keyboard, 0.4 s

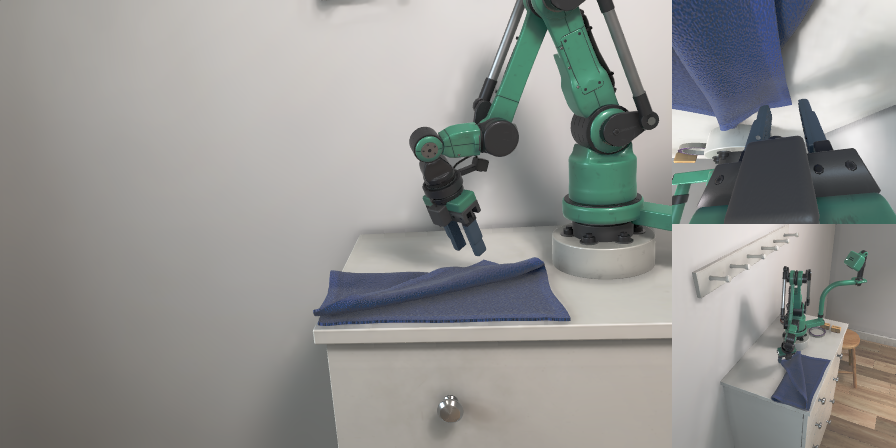R 163 357 1067, 32 92 23, -58 0 82, 32. Camera 402, -3 28 96, 99 10 0

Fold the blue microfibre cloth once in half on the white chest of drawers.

> d1 f25 s1 q1 x10
